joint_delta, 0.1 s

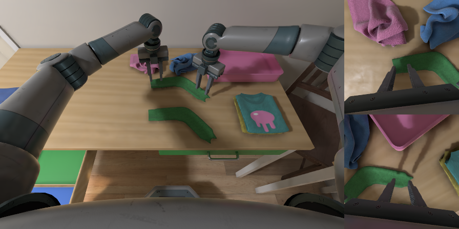R joints 87 30 -100 94 87 -78 108, 633 -148 807, -1 0 -100, -70 -72 1, 44. L joints 72 16 -73 71 70 -96 59, 710 84 804, -1 1 -100, 14 -99 -1, 41. Torso joints 650. Base. Head 0 57. Camera 127 0 1361, 54 0 -84, 0 -100 0

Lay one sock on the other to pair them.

R482490495487481515522496 L489489492481488521495500 T503 B500500500
